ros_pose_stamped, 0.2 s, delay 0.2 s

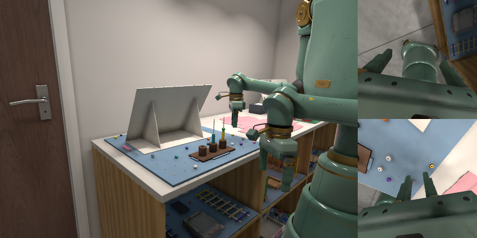R 287 -354 883, 0 0 -100, -18 -98 0, 26. L 334 99 848, 0 0 -100, 0 -100 0, 110. Base. Camera 657 617 1142, -9 -97 -23, -100 10 0
right_pose: {position: {x: 0.2865, y: -0.3542, z: 0.8828}, orientation: {x: -0.996, y: 0.091, z: 0.002, w: 0.002}}
right_gripper: {position: 0.0264}
left_pose: {position: {x: 0.3342, y: 0.0995, z: 0.8477}, orientation: {x: 1.000, y: 0.000, z: 0.000, w: 0.000}}
left_gripper: {position: 0.1100}
base: {forward: 0.0000, left: 0.0000, turn_left: 0.000}

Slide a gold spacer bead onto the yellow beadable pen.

right_pose: {position: {x: 0.2748, y: -0.3946, z: 0.8472}, orientation: {x: -0.996, y: 0.091, z: 0.002, w: 0.000}}
left_pose: {position: {x: 0.3344, y: 0.0994, z: 0.8476}, orientation: {x: 1.000, y: 0.000, z: 0.000, w: 0.000}}
base: {forward: 0.0000, left: -0.0001, turn_left: 0.000}
